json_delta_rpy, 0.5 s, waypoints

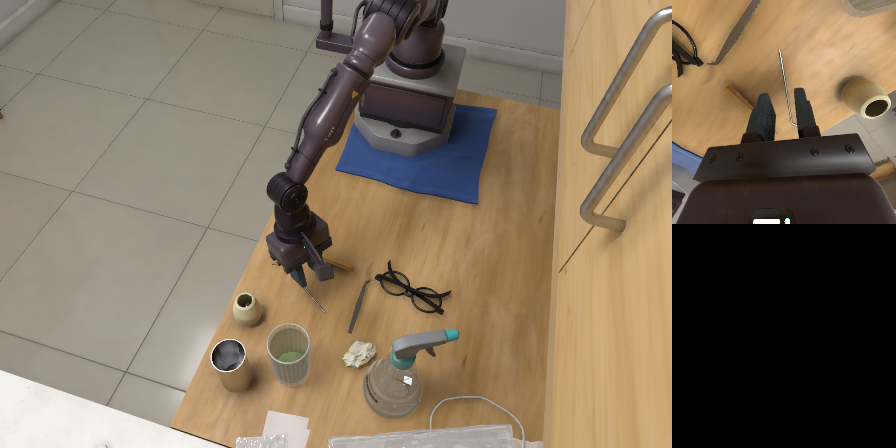R 522 -72 81, 13 19 -97, 82 -57 0, 26. Camera 950 95 845, -57 -16 -81, -29 96 2

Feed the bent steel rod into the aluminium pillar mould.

{"arm": {"position": {"x": 16.4, "y": 25.1, "z": 3.8}, "rotation": {"roll": -2.6, "pitch": 1.6, "yaw": 0.0}}}
